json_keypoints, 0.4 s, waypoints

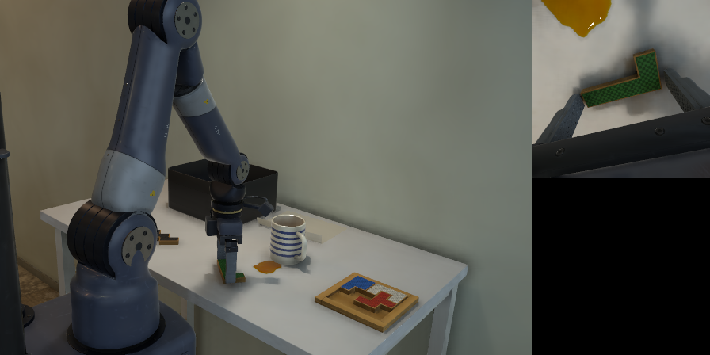R 358 32 20, 0 -1 -100, -58 -81 0, 102. Base. Camera -377 -680 534, 74 61 -29, 65 -76 5
{"arm": {"points": [357.7, 32.2, 139.7, 393.1, 81.3, 19.4, 322.4, -18.2, 20.0]}, "base": [0.0, 0.0, 0.000]}

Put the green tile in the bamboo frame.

{"arm": {"points": [358.1, 30.6, 139.6, 391.4, 77.5, 19.8, 325.3, -15.5, 19.3]}, "base": [0.0, 0.1, 0.001]}
